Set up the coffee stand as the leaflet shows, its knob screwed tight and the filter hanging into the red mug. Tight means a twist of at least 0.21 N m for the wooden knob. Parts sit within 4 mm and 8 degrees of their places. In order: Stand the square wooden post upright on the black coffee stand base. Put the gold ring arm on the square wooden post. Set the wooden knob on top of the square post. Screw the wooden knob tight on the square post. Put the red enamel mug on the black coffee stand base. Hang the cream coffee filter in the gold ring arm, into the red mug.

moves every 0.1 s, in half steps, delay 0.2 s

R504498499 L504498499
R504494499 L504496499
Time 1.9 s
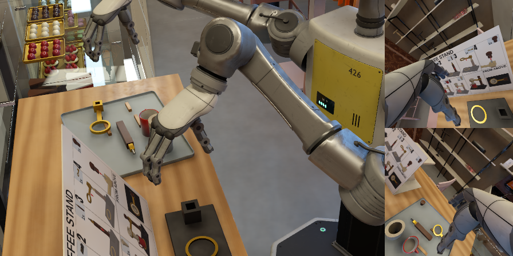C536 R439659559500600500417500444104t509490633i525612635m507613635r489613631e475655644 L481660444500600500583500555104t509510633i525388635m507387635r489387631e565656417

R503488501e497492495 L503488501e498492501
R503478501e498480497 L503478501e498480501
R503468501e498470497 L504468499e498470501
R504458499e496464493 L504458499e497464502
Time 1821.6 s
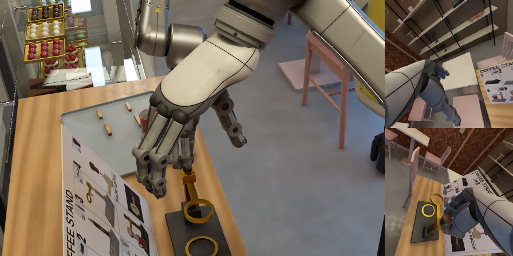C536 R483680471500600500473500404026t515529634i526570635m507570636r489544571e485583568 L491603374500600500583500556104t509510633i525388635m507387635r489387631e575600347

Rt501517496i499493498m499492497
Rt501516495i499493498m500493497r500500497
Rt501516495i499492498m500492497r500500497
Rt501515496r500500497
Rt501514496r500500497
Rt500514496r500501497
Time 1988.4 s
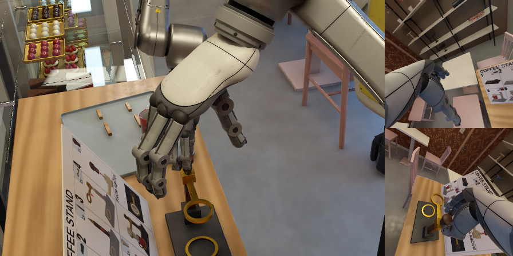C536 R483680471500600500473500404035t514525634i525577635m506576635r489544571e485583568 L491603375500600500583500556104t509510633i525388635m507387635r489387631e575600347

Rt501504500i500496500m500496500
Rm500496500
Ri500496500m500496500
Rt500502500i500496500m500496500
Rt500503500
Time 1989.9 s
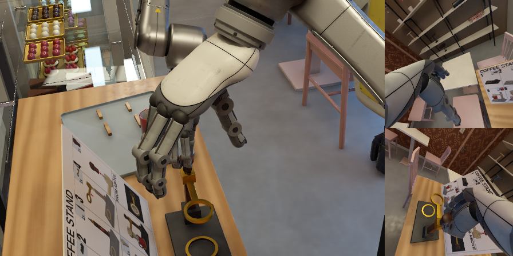C536 R483680471500600500473500404021t515531633i526568635m507569635r489544565e485583568 L491603375500600500583500556104t509510633i525388635m507387635r489387631e575600347

Rt500500499i500501500m499500500r500500502
Rt500499500
Ri500501500m500501500
Ri500501500
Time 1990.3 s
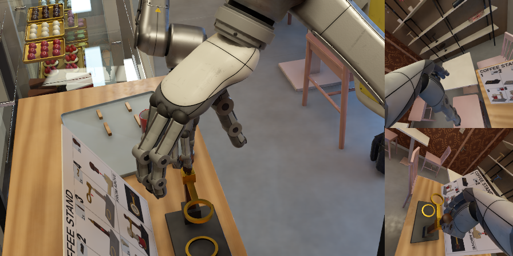C536 R483680471500600500473500404025t515529634i526570635m506570635r489544566e485583568 L491603374500600500583500556104t509510633i525388635m507387635r489387631e575600347

Rt500500499m500502500
Rt499497500i500504500m500505500
Rt499496500
Ri500504500
Rt500499500m500502500r500499502
Ri500502500r500499504
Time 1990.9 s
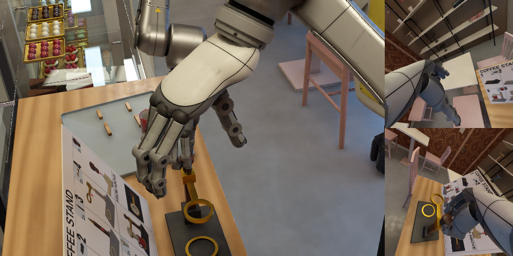C536 R483680471500600500473500404032t515526634i526574635m506575635r489544566e485583568 L491603374500600500583500556104t509510633i525388635m507387635r489387631e575600347

Rm501501500r500500504
Rt500499500
Rr500500502
Rt500502501i500497500m500497500
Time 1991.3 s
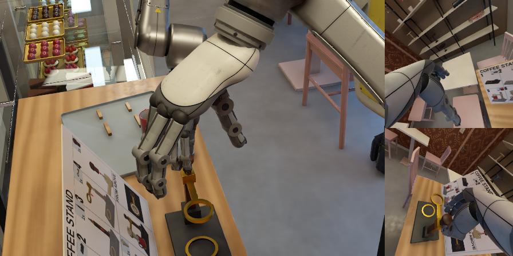C536 R483680471500600500473500404035t514525634i526576635m507576635r489544570e485583568 L491603375500600500583500556104t509510633i525388635m507387635r489387631e575600347

Rt500503501i500496500m500495500
Rt501504500
Rt501505500i500496500m500495500
Rt500501500i499501500m499500500
Rt500507499i499498500m500497499r500500499
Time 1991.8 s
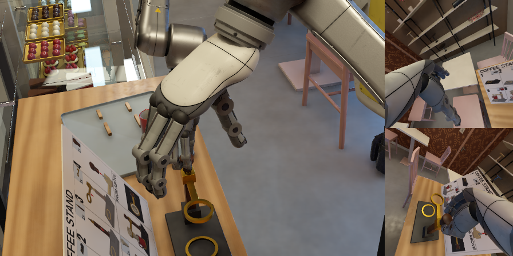C536 R483680471500600500473500404028t515528634i526572635m507572635r489543571e485583568 L491603374500600500583500556104t509510633i525388635m507387635r489387631e575600347

Rt501514496i499495498m500494497r500500497
Rt501510497i500496499m500496498
Rt500510497i500496499m500495498r500500497
Rt501512497i499496499m500494498r500500497
Rt501514496i499495499m500493498r500500497
